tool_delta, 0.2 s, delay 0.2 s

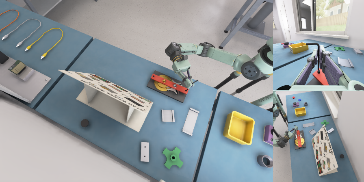R 305 661 334, 30 0 -95, -95 1 -30, 5. Base. Camera 776, 2 92 40, 100 -2 0

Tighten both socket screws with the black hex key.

R499502501526500500496 B500500500
